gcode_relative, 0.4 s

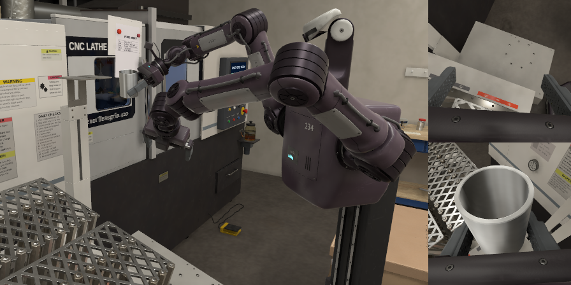R 538 -505 1495, 82 6 -56, 19 -97 17, 62. L 459 -186 1361, -19 -70 -69, -85 47 -25, 110. Camera 676 844 1656, -32 -92 -25, -95 32 4

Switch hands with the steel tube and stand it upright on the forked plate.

T1 G91 G1 X40.0 Y-51.9 Z49.8 A3.6 B-1.8 C-15.5 S51.8
T2 G91 G1 X0.1 Y-0.5 Z-0.1
